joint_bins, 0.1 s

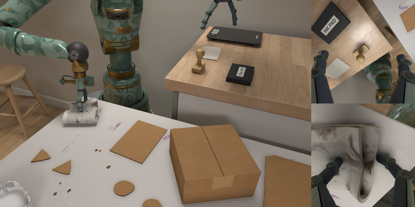R joints 24 62 -62 131 -146 81 87, 256 -194 15, 16 -6 -98, -92 36 -18, 43, tips 0 -32 96, 0 22 97. L joints 132 44 -125 100 115 -79 136, 409 180 284, 0 0 -100, 0 -100 0, 83, tips 0 50 96, 0 -49 97. Torso joints 371. Camera 972 -226 477, -77 31 -56, 37 93 1

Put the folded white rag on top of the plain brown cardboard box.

128 128 128 128 128 128 128 120 128 128 128 128 127 128 128 128 128 128 128 128 128 255 128 128 128 128 128 128 128
